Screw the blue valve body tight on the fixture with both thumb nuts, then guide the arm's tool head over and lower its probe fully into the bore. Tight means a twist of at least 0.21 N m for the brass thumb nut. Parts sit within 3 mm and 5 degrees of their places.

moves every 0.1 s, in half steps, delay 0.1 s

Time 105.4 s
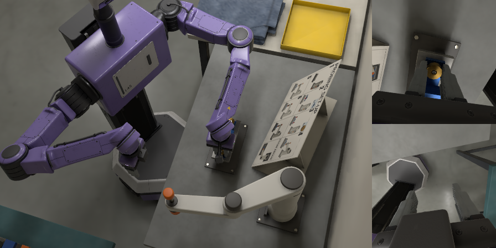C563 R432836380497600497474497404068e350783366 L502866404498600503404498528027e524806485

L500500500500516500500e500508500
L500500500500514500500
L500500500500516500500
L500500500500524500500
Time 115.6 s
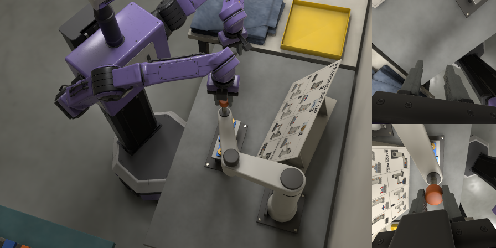C563 R506803420496600503401496511032e424753414 L516826486497600502407498464040e517799566

R504516501
R502516501
R502516499
R501516498
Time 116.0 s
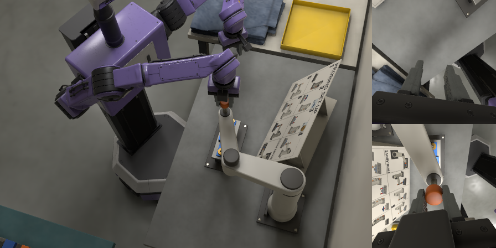C563 R507805420497600503401496511032e424753414 L516826486497600502407498464040e517799566

R501516498
R502514499
R501516498
R501516498
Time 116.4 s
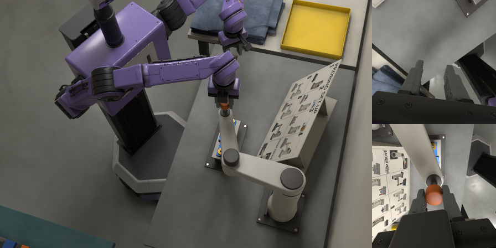C563 R507807420497600503401497511032e424753413 L516826486497600502407498464040e517799566

R501518498
R502516499
R501516498
R501516498
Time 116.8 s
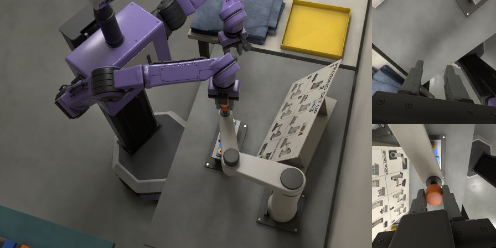C563 R507810420497600503401497511032e424753413 L516826486497600502407498464040e517799566

R501516498
R501516498
R501516498
R500516500
